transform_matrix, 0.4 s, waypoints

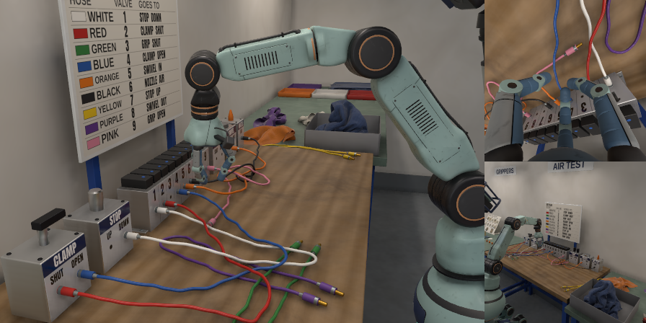R 544 96 116, 6 -12 -99, 91 41 0, 21, tips 0 -34 147, 10 6 147, -8 5 147. Base. Camera 181 1003 461, 28 -91 -30, -96 -29 -1
matrix: -0.411 0.910 0.059 0.544 0.902 0.415 -0.118 0.096 -0.132 0.005 -0.991 0.116; gripper: 0.021; thumb: 0.000 -0.034 0.147; index: 0.010 0.006 0.147; middle: -0.008 0.005 0.147
base: 0.000 0.000 0.000

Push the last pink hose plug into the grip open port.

matrix: 0.007 1.000 -0.002 0.540 1.000 -0.007 0.004 0.005 0.004 -0.002 -1.000 0.085; gripper: 0.020
